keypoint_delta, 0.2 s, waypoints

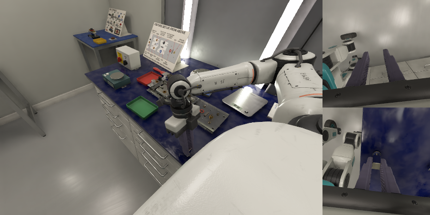R 104 465 267, 21 95 -22, 71 0 71, 19. L -365 308 -40, 0 100 0, -66 0 75, 35. Base. Head -43 43. Camera 512, 0 68 73, 100 0 0

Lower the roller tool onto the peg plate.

R500500500503500504496500497 E500500
